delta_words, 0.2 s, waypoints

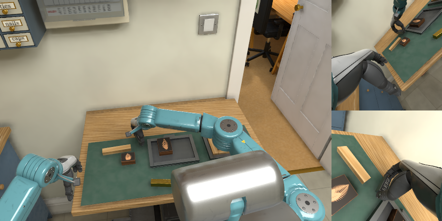R -137 804 801, 0 100 0, -43 0 90, 49, tips 15 13 125, 21 78 125, 4 78 125. L -310 697 501, 0 100 0, 2 0 -100, 89, tips 15 5 125, 21 -99 126, 4 -99 125. Camera 1729, -2 63 77, 100 3 0

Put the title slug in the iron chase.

R up 15 close 15t502532493i500478495m500489498 L right 0 open 1t500500500i500500500m500500500
